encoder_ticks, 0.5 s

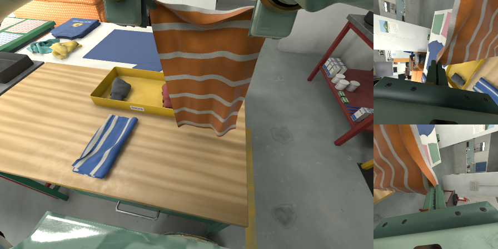R joints 106 22 -71 120 99 -139 47, 496 -61 1306, 89 -2 -47, 46 -2 89, 2. L joints 103 41 -66 128 93 -124 28, 501 154 1306, 88 -2 -47, -47 0 -88, 2. Torso joints 377. Base. Head 10 52. Camera 127 13 1406, 61 11 -79, 17 -99 0
3257,2300,1239,3417,3176,466,2584,2,3222,2518,1294,3510,3109,641,2366,2,377,0,0,2048,2161,2639

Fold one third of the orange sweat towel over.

3213,2310,1264,3388,3124,498,2506,0,3195,2507,1309,3463,3076,668,2310,0,376,0,0,2048,2161,2639
